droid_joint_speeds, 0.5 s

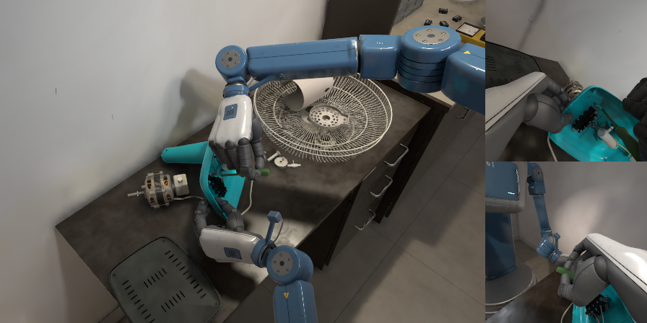R joints 80 20 -94 55 144 -95 -75, 690 -52 925, -54 5 -84, -37 88 29, 0, tips 24 51 155, 27 81 158, 9 64 89, -14 61 79, -31 59 72. L joints 9 13 -39 106 -41 -57 146, 763 33 816, 81 -53 -27, -51 -85 14, 1, tips 23 -57 175, 34 -81 177, 9 -77 178, -14 -61 79, -31 -59 73. Torso joints 362. Camera 324 402 1636, 45 -48 -75, -72 -69 2

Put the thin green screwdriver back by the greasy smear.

[0.05, 0.27, -0.07, 0.52, -0.22, 0.12, -0.18, 1.00, 0.000, 0.000, 0.000, 0.000, 0.000, 0.000, 0.000, 0.000, 0.000, 0.000, 0.000, 0.000, 0.000, 0.000, 0.000, -0.06, -0.07, 0.11, 0.01, 0.15, 0.07, 0.18, 0.98, 0.004, 0.029, 0.009, 0.007, -0.034, 0.012, 0.001, -0.018, 0.008, 0.000, 0.000, 0.000, 0.000, 0.000, 0.000, 0.002]
